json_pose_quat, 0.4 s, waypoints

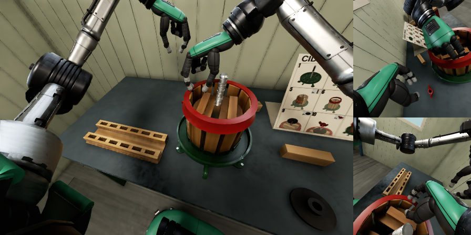R 469 115 272, -24 8 -97, -7 99 10, 25, tips 14 22 124, 23 62 126, 6 61 125, -10 42 56, -22 42 51. L 608 230 321, 0 0 -100, -42 91 0, 26, tips 14 -22 124, 24 -62 125, 7 -62 125, -10 -42 56, -21 -41 51. Base. Camera 176 35 470, 60 32 -73, 38 -92 -9
{"right": {"position": [0.469, 0.115, 0.272], "rotation": [0.121, 0.041, -0.991, -0.046], "gripper": 0.025, "thumb": [0.014, 0.022, 0.124], "index": [0.023, 0.062, 0.126], "middle": [0.006, 0.061, 0.125], "ring": [-0.010, 0.042, 0.056], "little": [-0.022, 0.042, 0.051]}, "left": {"position": [0.608, 0.230, 0.321], "rotation": [0.002, -0.213, 0.977, 0.002], "gripper": 0.026, "thumb": [0.014, -0.022, 0.124], "index": [0.024, -0.062, 0.125], "middle": [0.007, -0.062, 0.125], "ring": [-0.010, -0.042, 0.056], "little": [-0.021, -0.041, 0.051]}, "base": [0.000, 0.000, 0.000]}

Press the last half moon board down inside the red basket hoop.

{"right": {"position": [0.465, 0.122, 0.274], "rotation": [0.101, 0.045, -0.993, -0.044], "gripper": 0.026, "thumb": [0.015, 0.022, 0.124], "ring": [-0.011, 0.043, 0.056], "little": [-0.022, 0.041, 0.052]}, "left": {"thumb": [0.015, -0.022, 0.124], "index": [0.024, -0.063, 0.125], "middle": [0.007, -0.063, 0.125], "ring": [-0.010, -0.043, 0.056], "little": [-0.021, -0.041, 0.052]}}
